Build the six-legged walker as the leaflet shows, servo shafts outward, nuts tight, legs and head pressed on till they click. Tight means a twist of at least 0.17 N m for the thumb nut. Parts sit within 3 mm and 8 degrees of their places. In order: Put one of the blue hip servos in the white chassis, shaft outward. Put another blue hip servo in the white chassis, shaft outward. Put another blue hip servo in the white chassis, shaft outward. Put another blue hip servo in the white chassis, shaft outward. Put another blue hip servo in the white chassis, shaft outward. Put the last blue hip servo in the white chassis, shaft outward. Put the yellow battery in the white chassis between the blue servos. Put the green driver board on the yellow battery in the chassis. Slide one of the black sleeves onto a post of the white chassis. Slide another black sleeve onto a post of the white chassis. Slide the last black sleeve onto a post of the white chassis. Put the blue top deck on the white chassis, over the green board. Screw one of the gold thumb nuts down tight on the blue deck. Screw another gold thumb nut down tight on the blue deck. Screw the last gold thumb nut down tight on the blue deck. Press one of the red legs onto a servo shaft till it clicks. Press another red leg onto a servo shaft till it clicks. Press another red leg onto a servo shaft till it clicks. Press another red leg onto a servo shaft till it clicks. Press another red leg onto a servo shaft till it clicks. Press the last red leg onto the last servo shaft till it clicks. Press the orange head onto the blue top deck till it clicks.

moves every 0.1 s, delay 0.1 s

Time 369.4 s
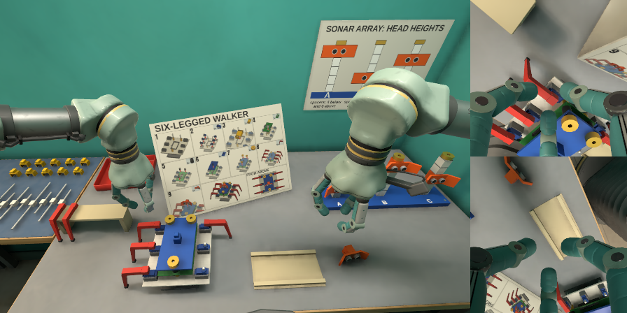C539 R550592319500600500416500446031t500477647i520511647m480512647e617544301 L433612345500600500541500591028t500522647i519489646m481489646e394531290 E487538

L421501507500549500500
L421501507500549500500
L422501506500548500500
L423502506501548500500
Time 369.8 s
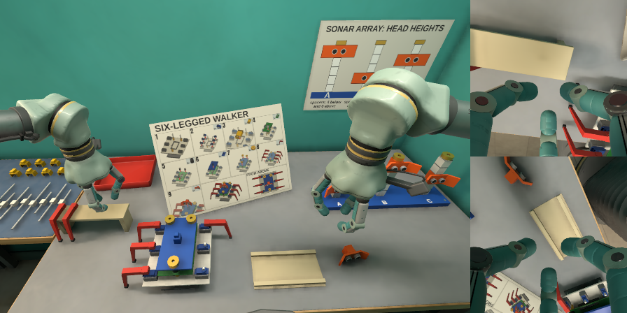C539 R550592319500600500416500446031t500477647i520511647m480512647e617544301 L408612348501600500582500557028t500522647i519489646m481489646e386533283 E487538

L426503506501547500500
L435504504501541500500
L451506503500531501500
L469506501500520501500
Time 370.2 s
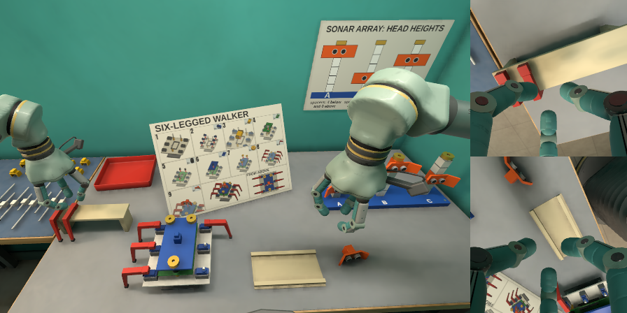C539 R550592319500600500416500446031t500477647i520511647m480512647e617544301 L386614350501600500599499513028t500522647i519489646m481489646e382537281 E487538

L485504500
hold
hold
hold
